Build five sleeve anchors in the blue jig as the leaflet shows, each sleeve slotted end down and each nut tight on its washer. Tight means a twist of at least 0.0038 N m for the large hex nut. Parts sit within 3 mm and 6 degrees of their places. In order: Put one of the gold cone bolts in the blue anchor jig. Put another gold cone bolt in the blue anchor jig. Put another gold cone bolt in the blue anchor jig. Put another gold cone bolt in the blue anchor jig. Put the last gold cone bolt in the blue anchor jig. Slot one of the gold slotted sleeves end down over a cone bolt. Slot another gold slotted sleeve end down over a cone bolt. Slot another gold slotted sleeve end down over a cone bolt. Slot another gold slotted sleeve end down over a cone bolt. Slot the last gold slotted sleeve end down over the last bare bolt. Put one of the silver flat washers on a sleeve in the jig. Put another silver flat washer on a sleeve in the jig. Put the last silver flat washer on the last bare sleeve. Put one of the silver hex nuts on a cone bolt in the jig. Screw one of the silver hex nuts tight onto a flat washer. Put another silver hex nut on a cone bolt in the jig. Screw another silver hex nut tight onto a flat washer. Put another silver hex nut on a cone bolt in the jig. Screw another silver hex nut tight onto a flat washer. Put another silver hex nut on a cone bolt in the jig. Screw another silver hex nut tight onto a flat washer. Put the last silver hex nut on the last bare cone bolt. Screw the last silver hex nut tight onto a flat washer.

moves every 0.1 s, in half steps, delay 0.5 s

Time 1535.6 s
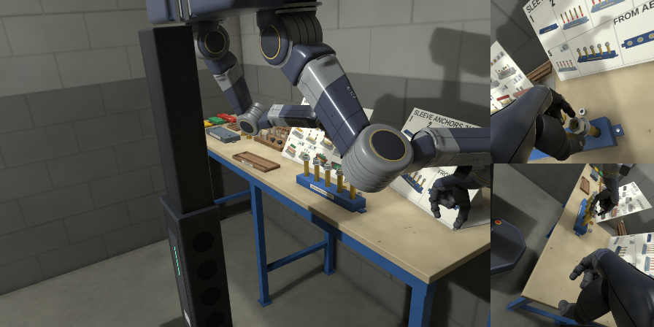C521 R611612432500600500465500594023t516520624i515573625m507543574r490541566l479539560e550555390 L580616519499600500427500431019t515477624i516430625m506457574r490460566l478460559e501573552

Lt500497500i500504500
hold
Lt500497500i500504500
Li500504500
Lt499497500i499499500
Lt500498500i500502499r500500499
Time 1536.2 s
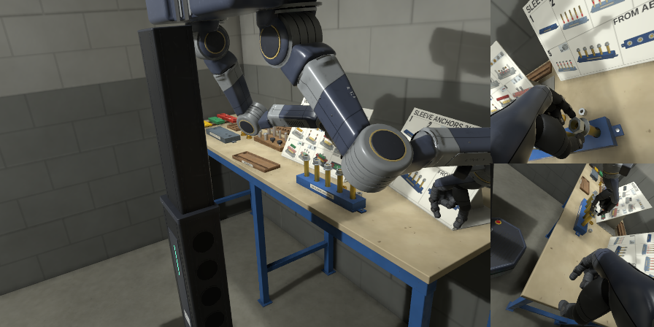C521 R611612432500600500465500594023t516520624i515573625m507543574r490541566l479539560e550555390 L580616519499600500427500431014t515474624i516432625m506457574r490460566l478460559e501573552

Lt501494499i501507498m500500498r500500498l501500499
Lt501491498i501512497m501500497r500500497l501500497
Lt501491497m501500497r500500497
L499500502500506500500t501489497m500500497r500500497
L498500500500524500500i502510497m500500497r500500497l500500498
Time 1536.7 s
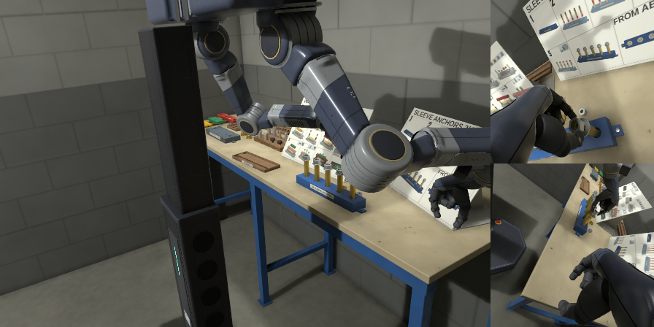C521 R611612432500600500465500594023t516520624i515573625m507543574r490541566l479539560e550555390 L580616519499600500427500431011t515471624i516435626m506457574r490460566l478460559e501573552

L496500501500542498500m500500497r500500497l500500498
L496500501500558498500m500500497r500500497l500499498e455506529
L496502501500570500500
L496502501498578500500m500500497r500499497l500499498
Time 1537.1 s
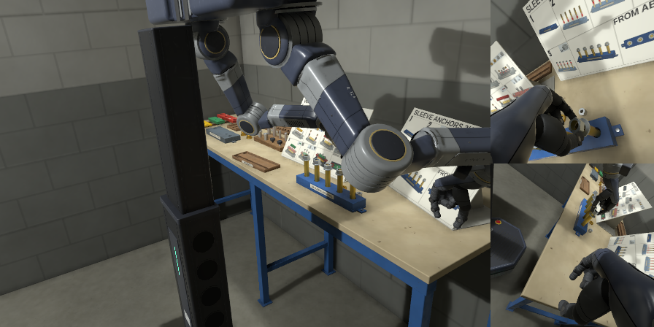C521 R611612432500600500465500594023t516520624i515573625m507543574r490541566l479539560e550555390 L580616519499600500427500431009t515471624i515437625m507457571r490460564l479460557e501573552

L496500501498584500500e478482556
L496500501500586500500
L496502501500586500500m500499498r500499498l500499498
L496502501499588502500
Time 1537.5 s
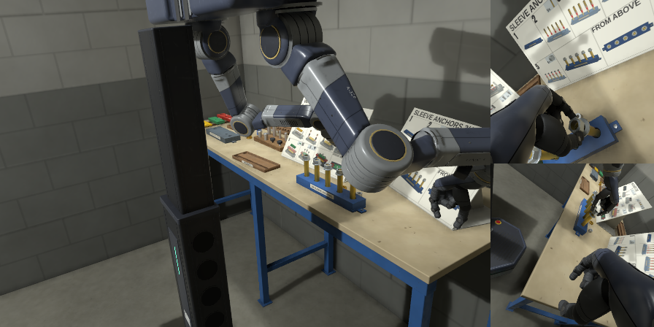C521 R611612432500600500465500594023t516520624i515573625m507543574r490541566l479539560e550555390 L580616518500600501410500456009t515471624i516437625m507457568r490460560l479460554e495574556

L497502503499586502500
L497502503498584500500m500499499r499498499
L497502503500582500500
L496502501500584502500
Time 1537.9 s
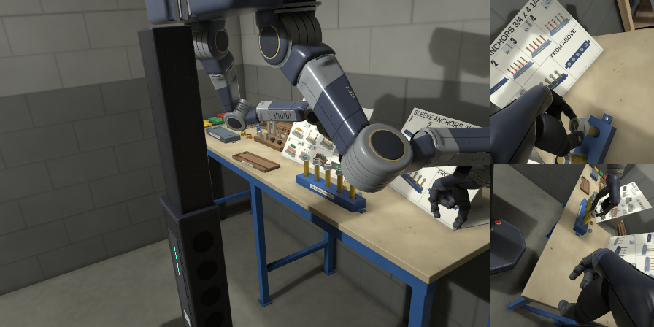C521 R611612433500600500465500594023t516520624i515573625m507543574r490541566l479539560e550555390 L580616518500600501403500525009t515471624i516437625m507457565r490459557l478459552e491568572

L498502500499588502500
L498502500499588502500
L496500499499586502500
L496500499499586502500
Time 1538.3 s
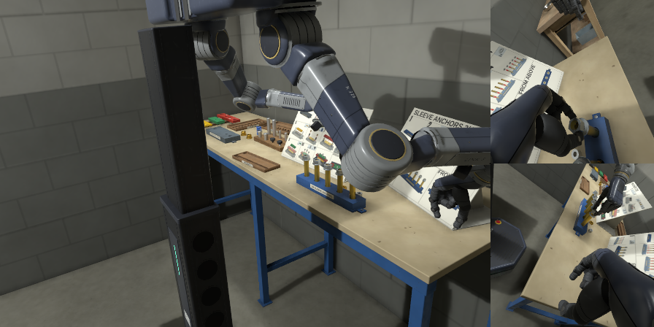C521 R611612433500600500465500594023t516520624i515573625m507543574r490541566l479539560e550555390 L580616519500600501438499579010t515471624i516437625m507455563r490457556l478458551e502554582

L496500499500582500500e578464439
L495500497500572500500
L496500499500562502500
L496500499500552502500
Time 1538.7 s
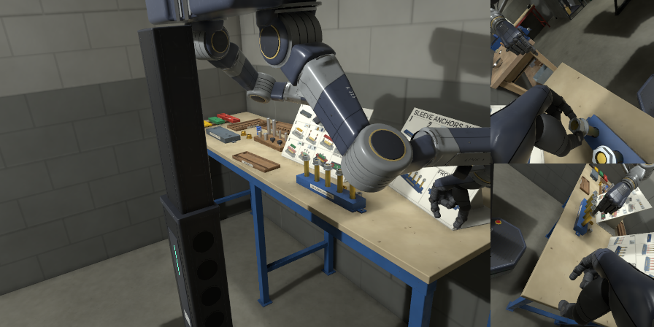C521 R611612432500600500465500594023t516520624i515573625m507543574r490541566l479539560e550555390 L580616519500600501491499600010t515470624i516437625m507455562r490457555l478458551e513550577

L496500499500540502500t501492498i501507498
L496498499502524501500t500498500i500502500
Lt500501500i500499500
Lt500502500i500498500
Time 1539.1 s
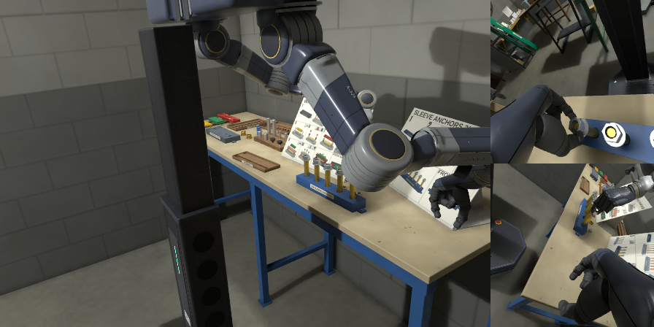C521 R611613432500600500465500594023t516520624i515573625m507543574r490541566l479539560e550554390 L580617519501600500554500584009t515470624i516437625m507455562r490457555l478458551e531542562

Lt500503500i500497500
Lt500505500i500496500m500500501
Lt500508500i500492500m500501505r500501502l500501501
Lt500507500m500501506r500502506l501502505
